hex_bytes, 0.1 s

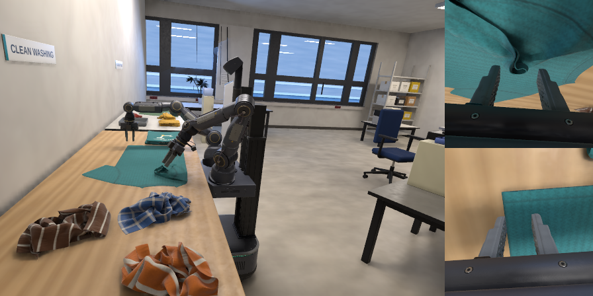R -608 462 1667, 0 100 0, 98 0 20, 31. L -265 452 1223, -52 82 -24, 42 0 -91, 46. Base. Camera 1318, 2 28 96, 100 -7 0

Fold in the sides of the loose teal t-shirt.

800800800800800800B7E7F980384E800800800959800800800
